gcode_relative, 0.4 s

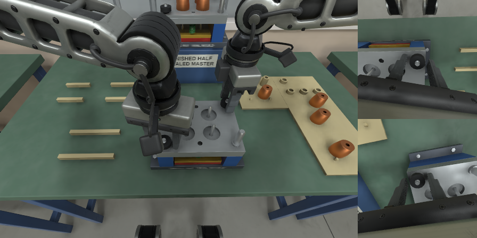R 416 -126 111, 0 0 -100, -100 -7 0, 43. L 298 32 110, 0 0 -100, 23 97 0, 44. Base. Head 0 52. Camera 115 0 419, 62 0 -79, 0 -100 0

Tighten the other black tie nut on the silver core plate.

T1 G91 G1 X0.0 Y0.3 Z0.0 A0.0 B0.1 C45.2 S42.8
T2 G91 G1 X-0.7 Y-0.2 Z0.0 A0.0 B-0.1 C45.9 S43.5
